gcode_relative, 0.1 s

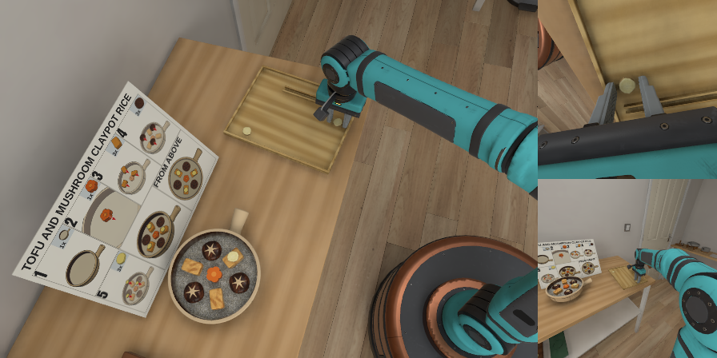R 557 -362 23, 0 0 -100, 98 -19 0, 33. Camera 528 192 898, 17 -37 -91, -97 -25 -8

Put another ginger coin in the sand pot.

G91 G1 X0.0 Y-0.5 Z-1.2
